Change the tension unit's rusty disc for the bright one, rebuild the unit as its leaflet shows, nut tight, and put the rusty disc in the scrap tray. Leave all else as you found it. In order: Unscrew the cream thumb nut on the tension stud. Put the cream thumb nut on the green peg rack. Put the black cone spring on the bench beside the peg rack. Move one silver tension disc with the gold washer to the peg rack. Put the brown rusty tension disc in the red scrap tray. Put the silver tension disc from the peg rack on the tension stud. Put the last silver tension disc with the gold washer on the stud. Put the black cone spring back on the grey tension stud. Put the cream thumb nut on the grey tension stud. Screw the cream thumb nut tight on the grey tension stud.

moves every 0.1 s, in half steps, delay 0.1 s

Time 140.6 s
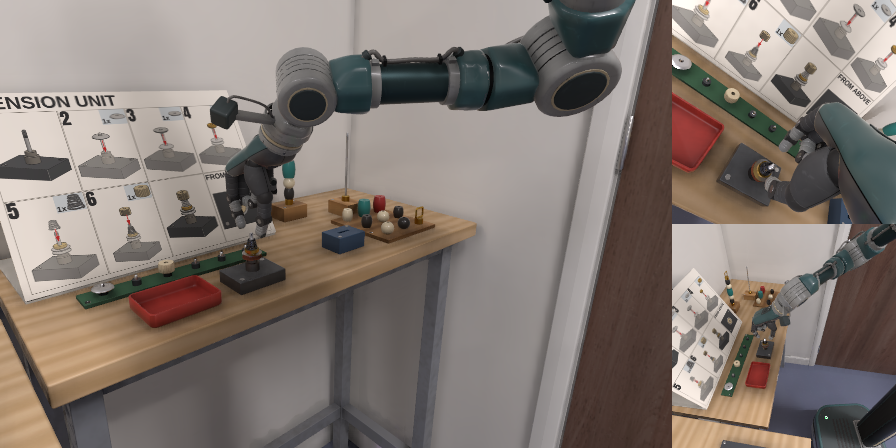C518 R469552411500600500430500571019t515523624i516571625m506543574r490541566l479540560e568494401

R499524498
R501516498
R499508498
hold
hold
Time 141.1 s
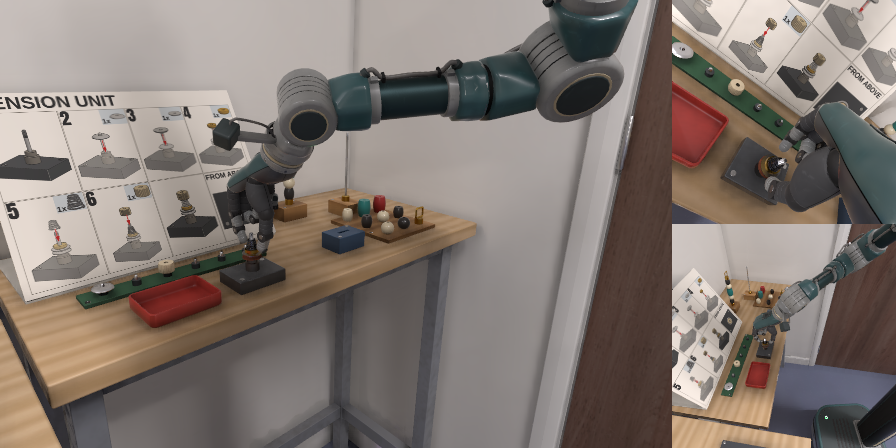C518 R468557411500600500430500572019t515523624i516571625m506543574r490541566l479540560e568496399

R501498498
hold
Rt500504500i499496500
hold
Rt500504500i499495500
Rt500504500i500495500
Rt500504500i500495500
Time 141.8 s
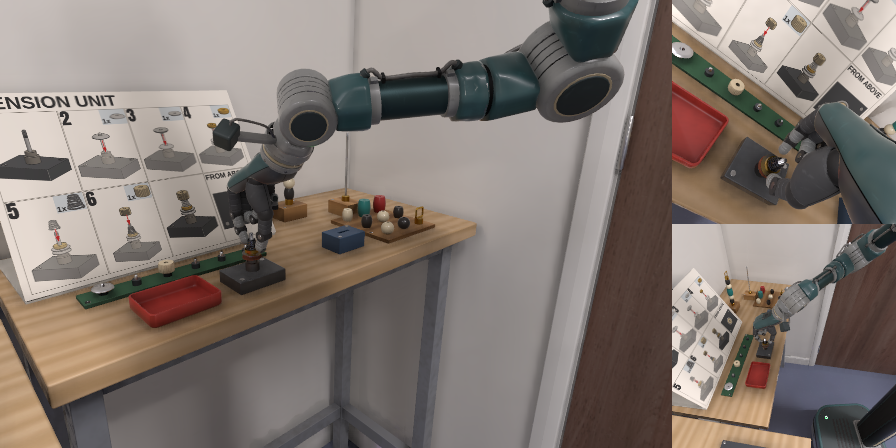C518 R469557411500600500430500572013t515527624i515567625m506543574r490541566l479540560e568496399

Rt500504500i501494500
Rt500504500i501494500
Rt500504500i501494500
Rt500504500i500494500
Rt500501500i500498500
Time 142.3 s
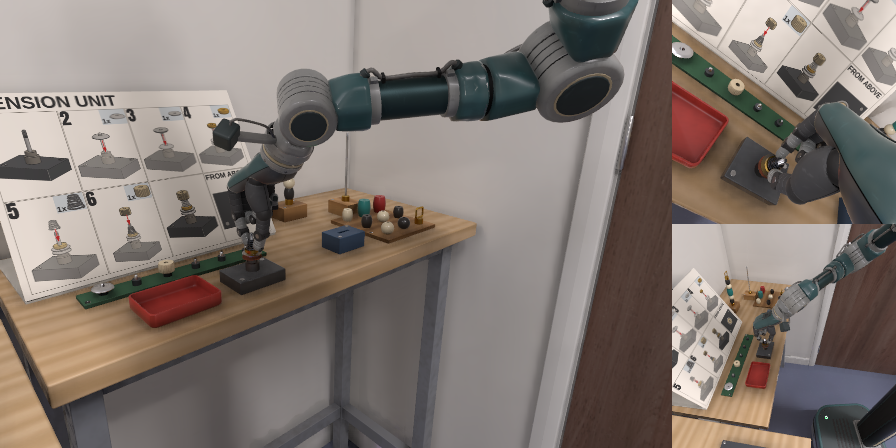C518 R469557411500600500430500572005t515532624i516560626m506543574r490541566l479540560e568496399

Rt501505499i501494498m500500499r500500499l500500499
Rt500507498i501493497m501500497r500500497l500500497
Rt500509498i501491497
Rm500500497r500500497
Rt501508498m500500497r500500497l501501498
Rm500500497l501501498
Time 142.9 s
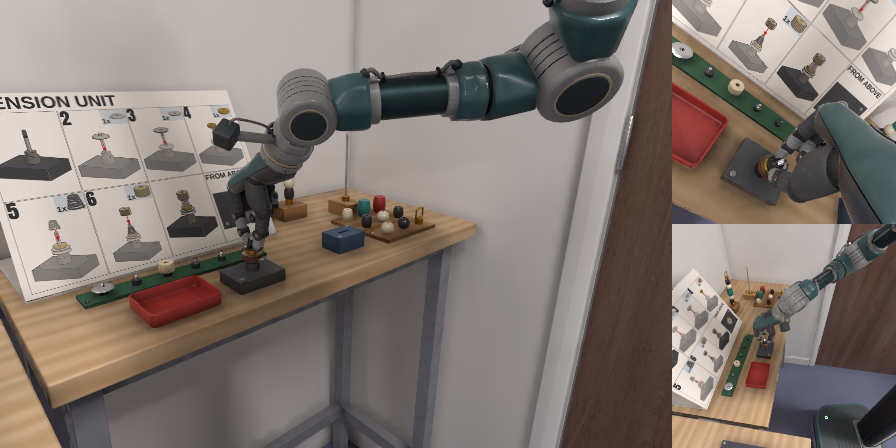C518 R469557411500600500430500572003t515533625i516558626m506543571r490541563l479540557e568496399

Rm500500497r500500497l501501498
Rm500500497l500500498
R499496498m500500497r500501497l500500498
R499492498
R499486498m500501498l500501498e503490510
R501480498
